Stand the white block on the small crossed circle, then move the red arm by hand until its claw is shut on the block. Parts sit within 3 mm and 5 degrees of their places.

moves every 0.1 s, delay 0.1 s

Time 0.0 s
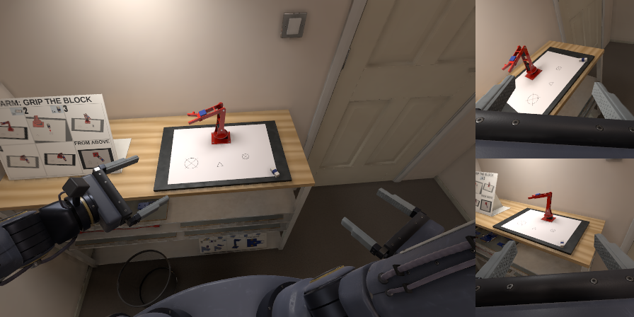C551 R567613310446519582582491557110e568531263 L448606322560534573564534431110e420532224

hold
B502497498
B508488491
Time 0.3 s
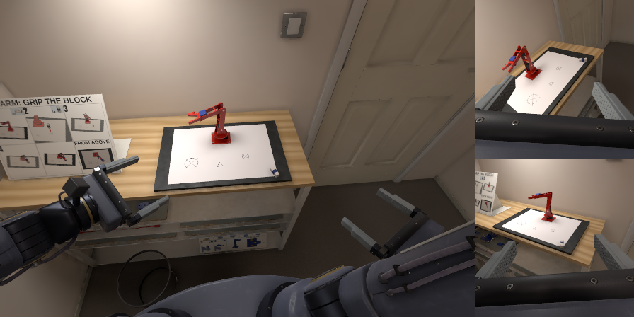C551 R567613310446519582582491557110e569531263 L448606322560534573564534431110e420532224

B515477482
L503500503 B522466475
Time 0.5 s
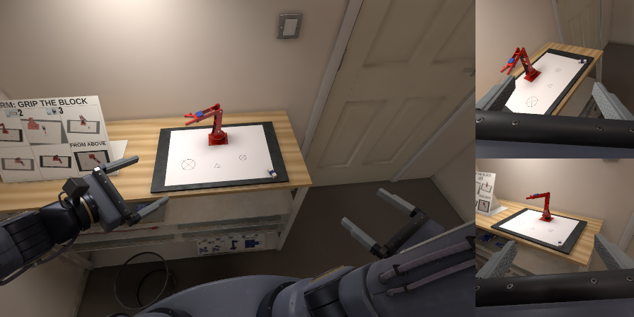C551 R567613310446519582582491556110e569531264 L448606322560533573564534431110e421532225

R503501502 B527458469
B530452464
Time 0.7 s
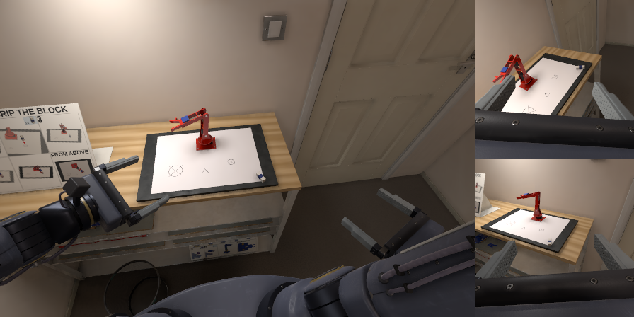C551 R567613310446519582582491557110e566531262 L448606322560534573564534431110e418532221

B533447460
B533446460
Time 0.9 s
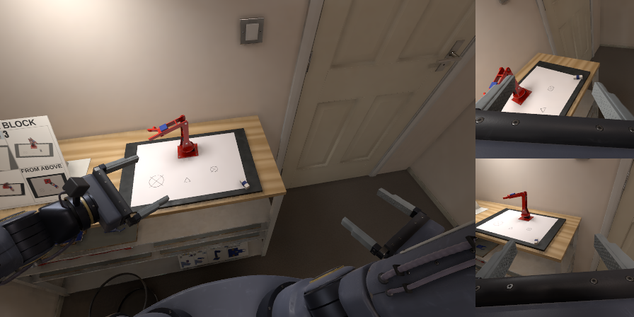C551 R567613310446519582582491557110e569531263 L448606322560534573564534431110e420532224

B531450463
B528455466
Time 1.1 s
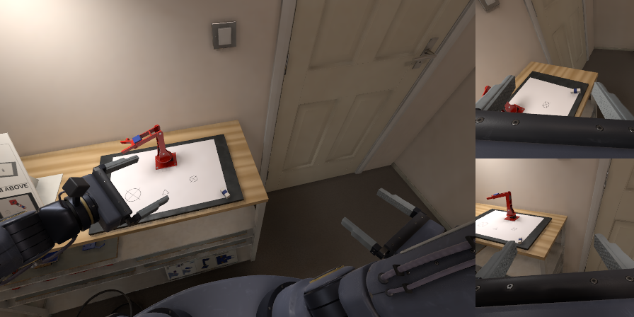C551 R567614309446519582582492557110e568530262 L448606322560534573564534431110e419532223

B524462471
B518472479
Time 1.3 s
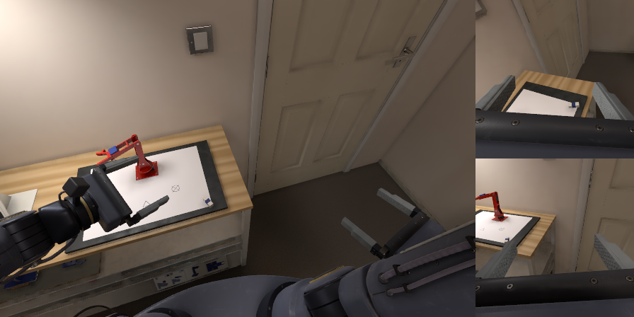C551 R567614309446519582582492557110e568530262 L448606322560534573564534431110e419532223

B511484488
hold
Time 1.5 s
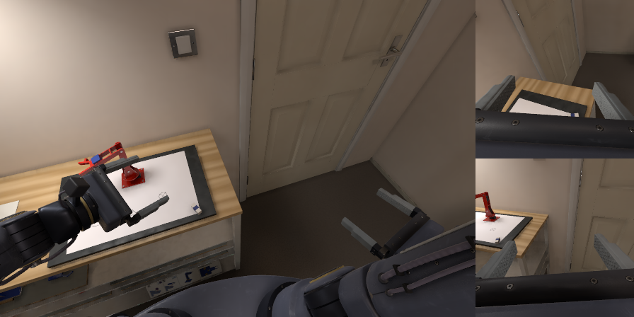C551 R567614309445519582582492557110e567530262 L447606322560534573564534431110e419532223

hold
hold
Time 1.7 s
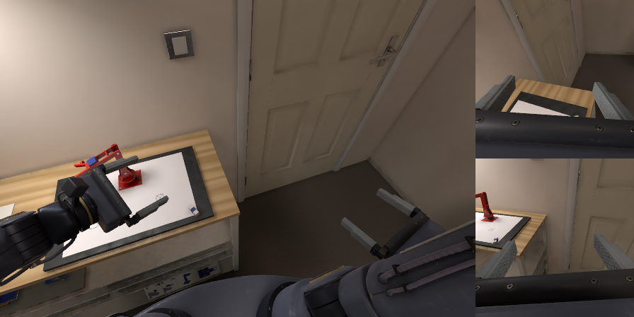C551 R567613309446519582582491557110e568530263 L447606322560534573564534431110e420532224

hold
hold
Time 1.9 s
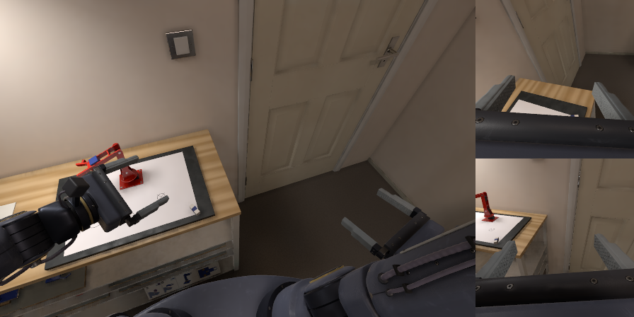C551 R567613310446519582582491557110e569531263 L448606322560534573564534431110e420532224

hold
hold
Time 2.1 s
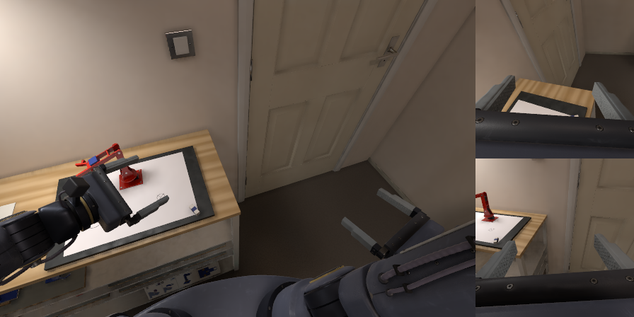C551 R567613310446519582582492557110e568531263 L448606322560534573564534431110e420532224

hold
L500502501500500501500
L500506505499500504500
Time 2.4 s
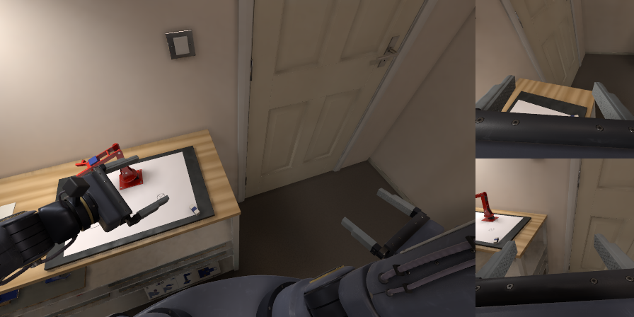C551 R567613310446519582582492557110e568531263 L448607323559534573564534431110e420532224

L501511509499501507500
L502516513499501511500
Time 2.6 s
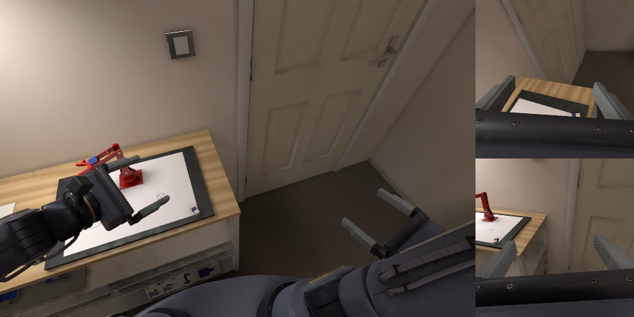C551 R567613310446519582582492557110e568531263 L448609324558538572562537431110e419532227

L502522516498501514500
L503526517497502517500
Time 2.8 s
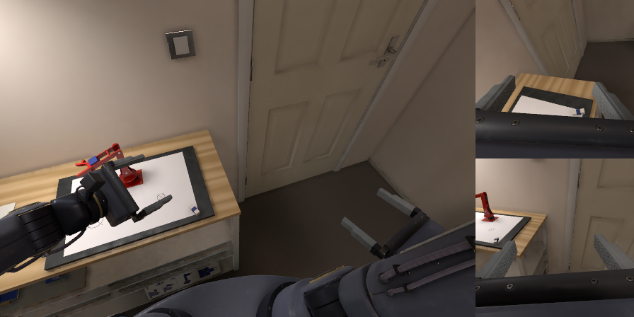C551 R567613310446519582582492557110e568530263 L448613328555544571557542430110e417532231

L505530518497503520500
L506532518497505523500
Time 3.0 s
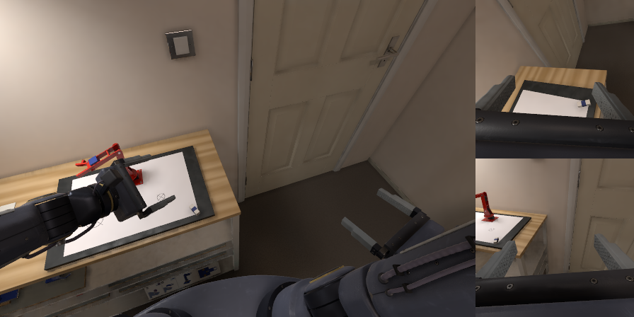C551 R567613310446519582582492557110e568530263 L449620332549554569549548427110e415532238

L508534517497506525500
L509535516497508528500
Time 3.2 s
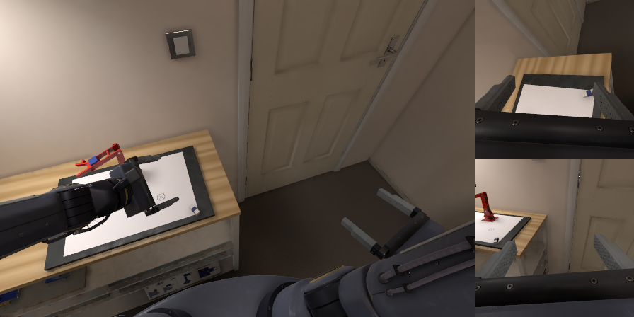C551 R567613310446519582582492557110e568530263 L451627336542563565536554424110e414532246

L511537513496510530500
L512535509495511531500
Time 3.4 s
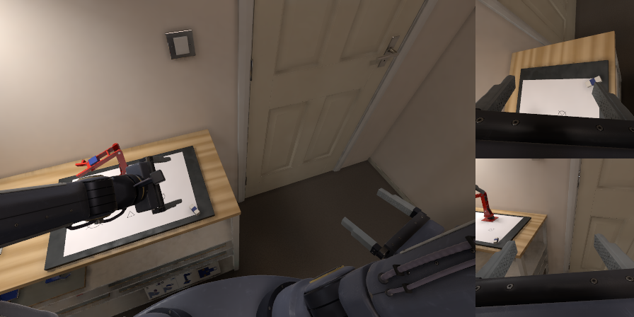C551 R567613310446519582582492557110e568530263 L453635339531574560518558420110e415533256

L513533505495512531500
L514531500494513532500
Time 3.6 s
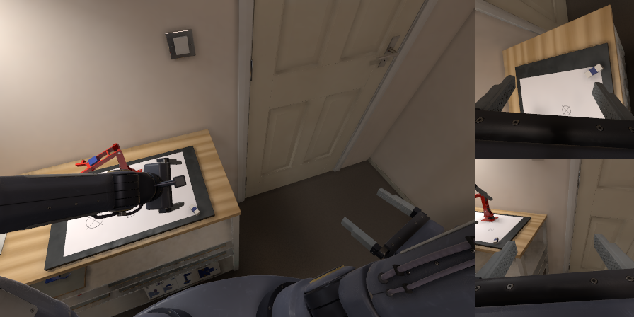C551 R567613310446519582582492557110e568530263 L456643340518582555497556417110e419534266

L513527497494513531500e523510541
L512522493494514530500e524512538
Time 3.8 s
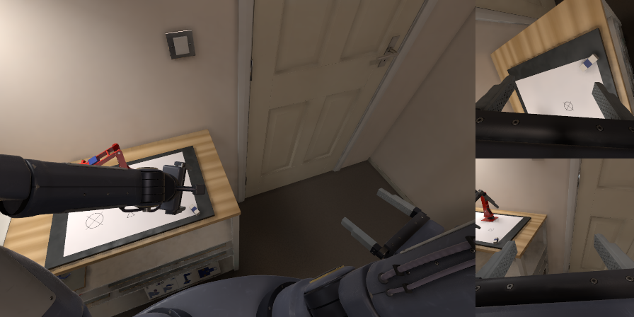C551 R567613310446519582582492556110e568530263 L459648340504587550477549416110e424536275

L511519490493514529500e526512535
L510515489493514528500e529512531
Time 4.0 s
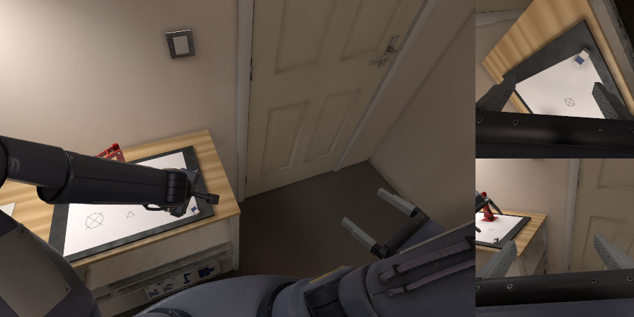C551 R567613310446519582582492557110e568530263 L462653338490588546458538418110e429539282

L509511488494513525500e529512526
L508508487494512523500e527511522
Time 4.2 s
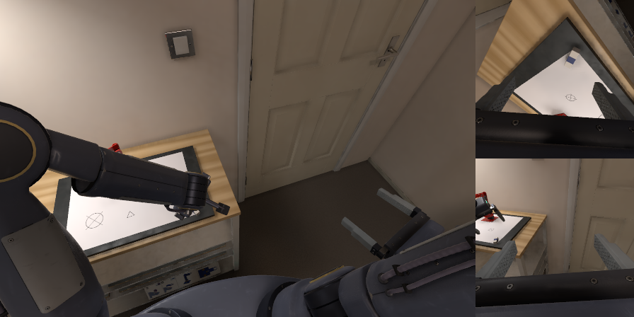C551 R567613310446519582582492557110e568530263 L464656336478588543444524421110e435541288

L506505488495510519500e524510517
L505503489496508516500e520509513
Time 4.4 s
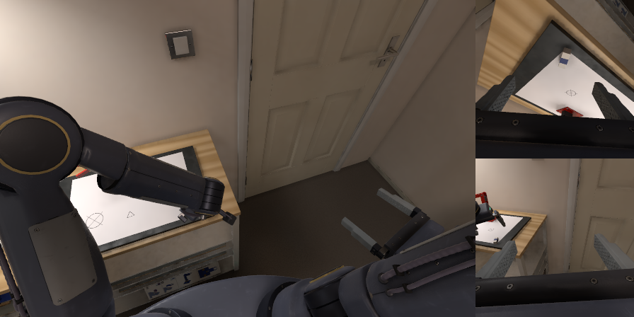C551 R567614310446519582582492557110e568530263 L465657333468585541435512425110e441544292

L503501492497506512500e516507509
L502501494498504508500e511505506
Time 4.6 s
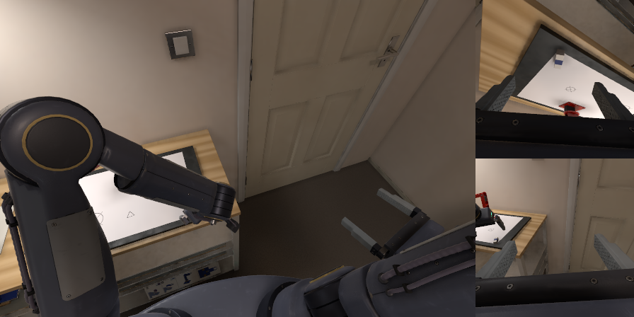C551 R567613310446519582582492557110e568530263 L466657332462583541431504428110e444545294

L501500496498502505500
L500500498499501502500
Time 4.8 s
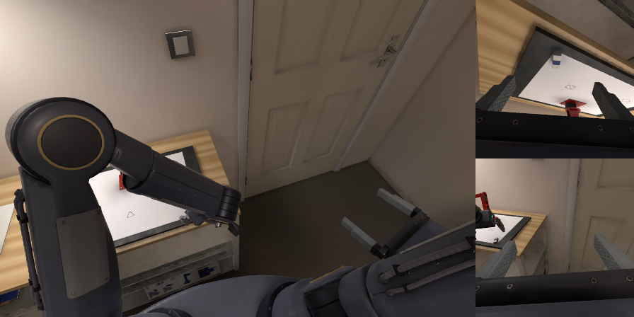C551 R567613310446519582582492557110e568530263 L467657331459582540429500429110e446546295

hold
hold
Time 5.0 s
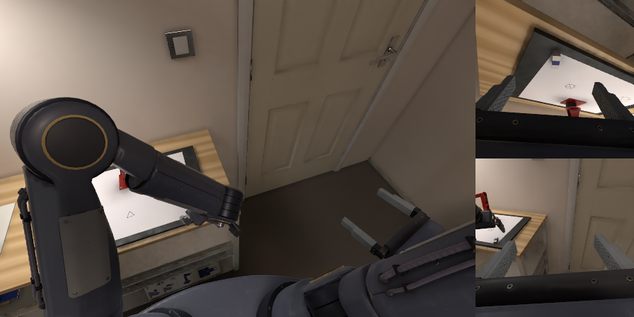C551 R567613310446519582582492557110e568530263 L467657331459582540429499430110e446546295

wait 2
L499499498
hold
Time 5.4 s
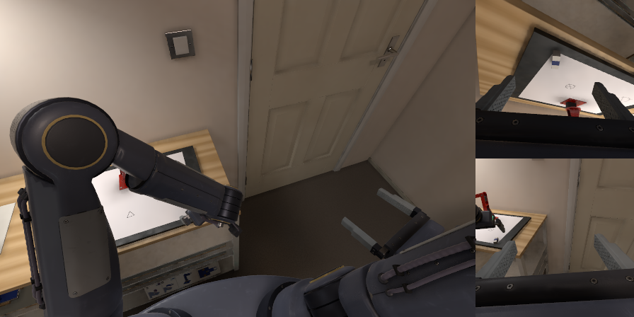C551 R567613310446519582582492557110e568530263 L466657331459582540429500430110e446546295

L499499498
hold
L499499499
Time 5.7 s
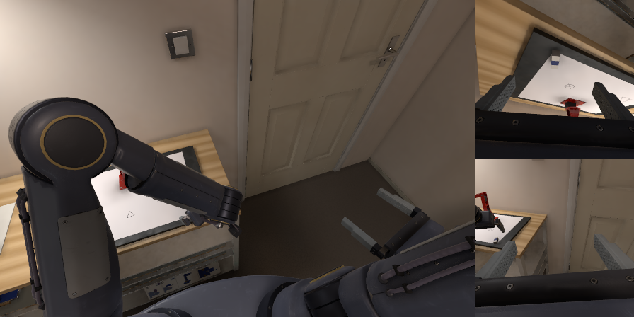C551 R567613310446519582582492557110e568530263 L466657331459582540429500430110e446546295

hold
L498502500500500500460
L495512504500500500460
L491521507500500500460
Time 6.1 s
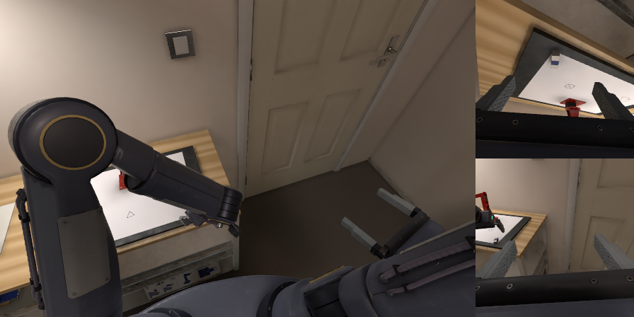C551 R567613310446519582582492557110e568530263 L466658331459582541429500430108e446547296

L489527509500500500460
L489527510501500499460
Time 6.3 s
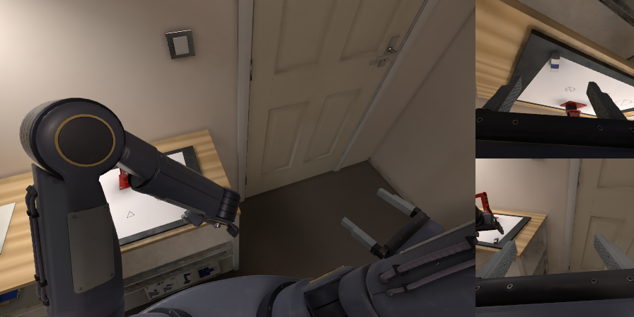C551 R567613310446519582582492557110e568530263 L464663333459582540429499430079e447551300

L491525509501500499471
L492520506500500500500
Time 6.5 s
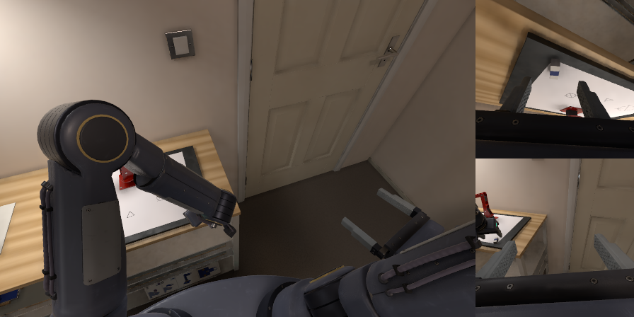C551 R567613310446519582582492557110e568530263 L462669335460582541429500430050e448554303

L494515504
L496510502
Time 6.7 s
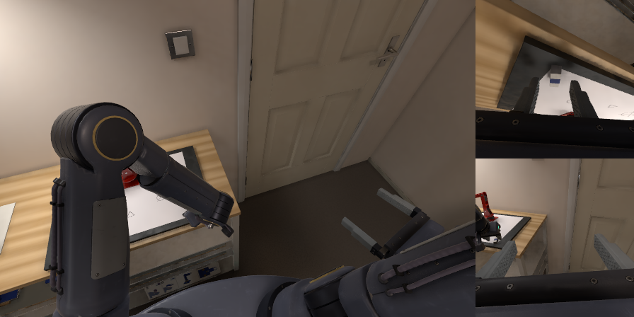C551 R567613310446519582582492557110e568530263 L460674337459582540429500429043e448557306

hold
hold
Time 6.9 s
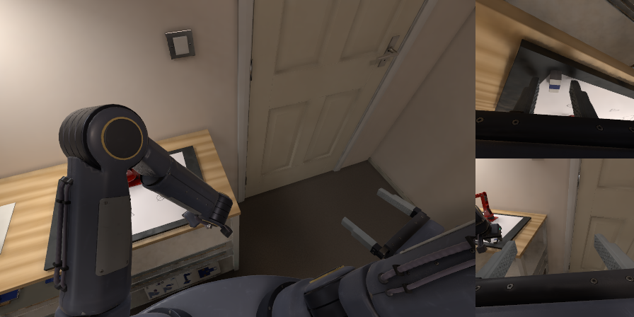C551 R567613310446519582582492557110e568530263 L460676337459582540429500430043e449558306

L499499499500500500468
hold
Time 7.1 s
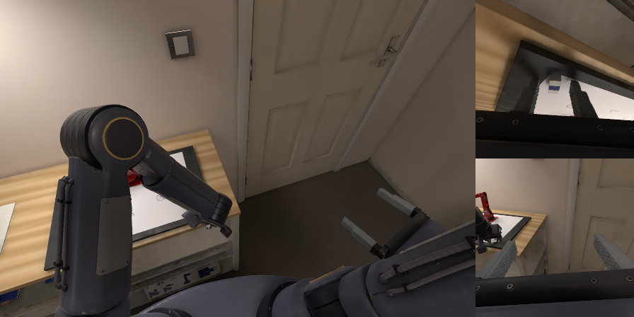C551 R567613310446519582582492557110e568530263 L460676337459582540429500430043e448558306

hold
hold
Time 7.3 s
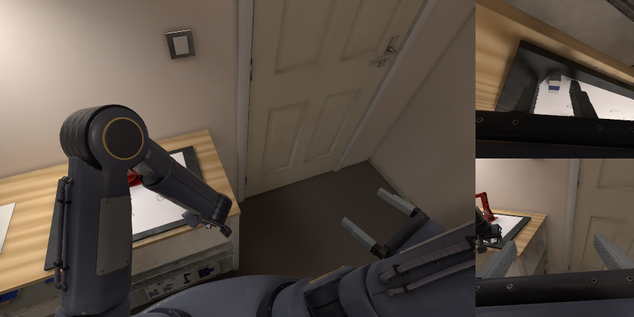C551 R567613310446519582582492557110e568530263 L460676337459582540429499429035e448558306

hold
hold
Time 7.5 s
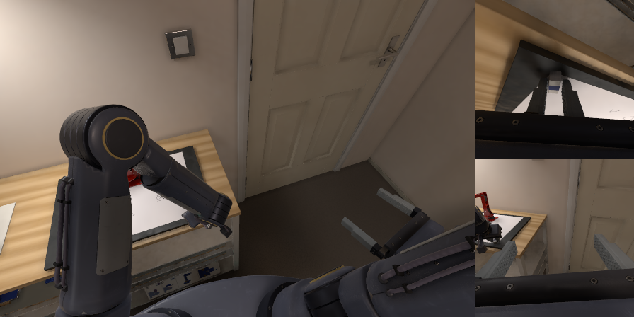C551 R567613310446519582582492557110e568530263 L460675337459582540429499429015e448558306

hold
hold
L498485500501500499500
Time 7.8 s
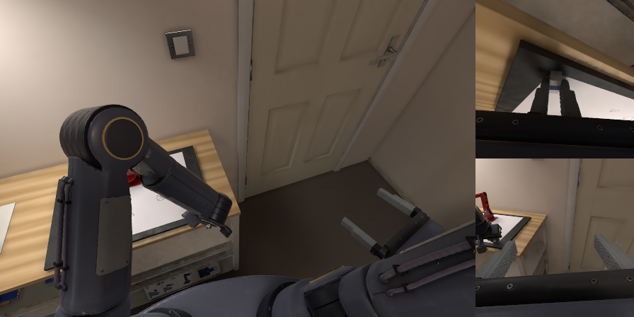C551 R567613310446519582582492557110e568530263 L460675337459582540429499430014e448558306

L495471500501498497500
L490465501501492491500
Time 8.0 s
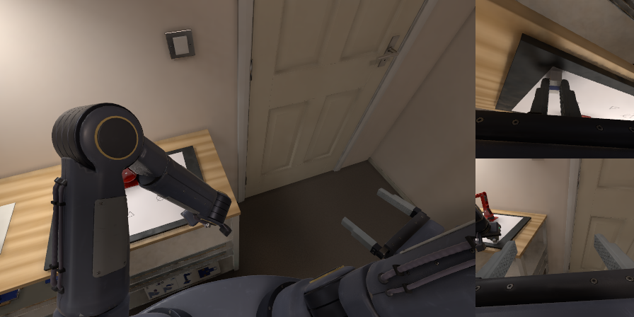C551 R567613310446519582582492557110e568530263 L459669338461582541430502429014e445553302

L486469502502487484500
L486476503503484480500
